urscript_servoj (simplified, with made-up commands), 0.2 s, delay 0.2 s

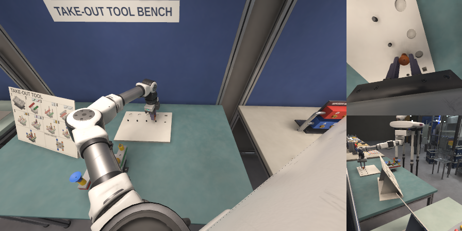R joints -15 94 102 73 83 79 76, 819 -220 42, 1 0 -100, 73 -69 1, 26. Torso joints 683. Base. Camera 241 -40 628, 62 -35 -70, -49 -87 0
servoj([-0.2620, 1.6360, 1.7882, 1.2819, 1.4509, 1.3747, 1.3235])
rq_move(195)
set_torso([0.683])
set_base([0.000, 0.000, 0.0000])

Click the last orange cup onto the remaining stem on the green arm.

servoj([-0.2833, 1.6822, 1.7564, 1.3114, 1.4206, 1.4139, 1.3186])
rq_move(254)
